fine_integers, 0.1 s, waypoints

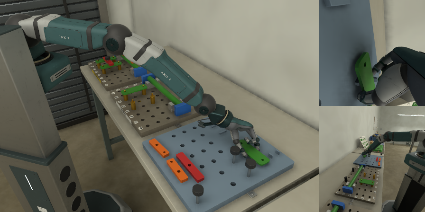R 114 -789 889, -45 -48 -75, 73 -69 0, 25, tips 15 20 125, 15 77 125, 6 43 74. Base. Camera -611 -736 1529, 78 30 -54, 32 -94 -6
11378,-78878,88880,24828,10704,-9389,2503,1548,2024,12465,1527,7724,12538,640,4329,7383,0,0,0

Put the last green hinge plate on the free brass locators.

11378,-78878,90380,24827,10697,-9398,892,1648,3624,12065,1727,6024,12238,640,4330,7183,-10,0,5
